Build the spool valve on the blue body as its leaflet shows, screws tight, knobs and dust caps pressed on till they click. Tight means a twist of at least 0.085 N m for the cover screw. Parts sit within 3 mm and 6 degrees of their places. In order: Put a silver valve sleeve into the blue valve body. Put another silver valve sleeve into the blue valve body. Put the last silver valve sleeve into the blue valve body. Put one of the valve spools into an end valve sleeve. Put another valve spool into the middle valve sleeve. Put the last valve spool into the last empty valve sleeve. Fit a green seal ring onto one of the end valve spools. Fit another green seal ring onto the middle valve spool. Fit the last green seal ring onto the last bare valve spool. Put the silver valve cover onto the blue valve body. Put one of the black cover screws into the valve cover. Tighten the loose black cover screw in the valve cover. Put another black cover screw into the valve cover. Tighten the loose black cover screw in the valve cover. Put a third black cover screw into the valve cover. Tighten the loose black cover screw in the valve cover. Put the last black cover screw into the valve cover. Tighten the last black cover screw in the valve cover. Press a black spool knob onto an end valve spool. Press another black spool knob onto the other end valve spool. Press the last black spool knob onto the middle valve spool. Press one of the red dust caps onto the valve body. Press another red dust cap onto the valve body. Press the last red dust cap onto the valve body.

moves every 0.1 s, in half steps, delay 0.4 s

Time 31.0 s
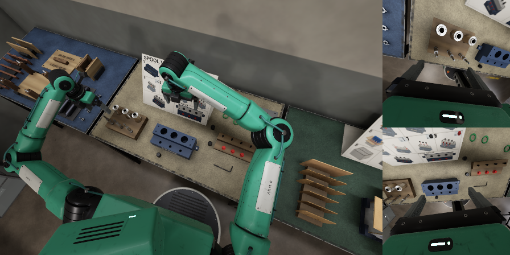C566 R480659342500600500595500468110e555636297 L378683353516598493594482470110e316667291

L532488505503504503500e514484526
L530488505503504503500e513482524
L526486503503502503500e516486525
L524486504502502505500e516482525
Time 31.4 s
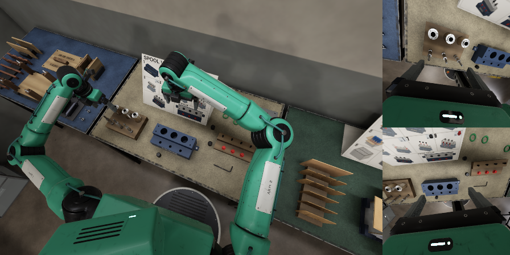C566 R480659342500600500595500468110e555636297 L385682355515599493593484468110e319665297

L522486504502502505500e513478522
L520486503502502505500e512480519
L518486502502502505500e509480516
L516486502502502505500e511478517
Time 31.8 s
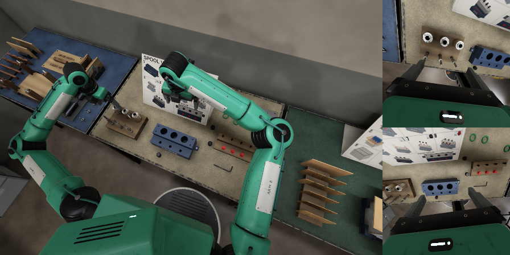C566 R480659342500600500595500468110e555636297 L391680357511599495593488465110e322661302

L515486501503500503500e510480514
L513486500503500503500e509480512
L510488502502500505500e507480511
L508488501502500505500e509480512
